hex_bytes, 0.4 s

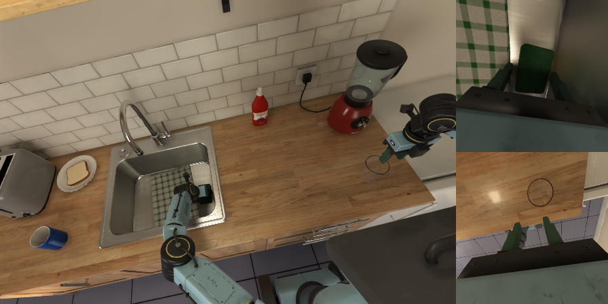R 440 643 336, 0 100 1, 98 0 18, 44. L -255 993 377, 12 94 31, 98 -16 9, 76. Camera 1773, -11 85 52, 99 13 0

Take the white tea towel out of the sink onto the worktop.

8008008008008008009948487725D883F81E7714E9
